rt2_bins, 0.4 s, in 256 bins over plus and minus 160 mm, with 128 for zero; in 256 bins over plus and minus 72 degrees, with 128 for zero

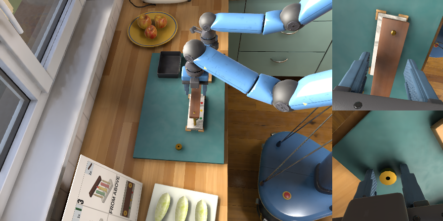R 613 -212 26, 0 0 -100, 33 94 0, 40. L 610 64 146, 0 0 -100, -99 -15 0, 56. Camera 457 696 1066, 23 -48 -85, -96 -26 -11

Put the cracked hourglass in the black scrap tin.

0 128 128 128 128 128 128 145 127 126 111 128 128 128 103
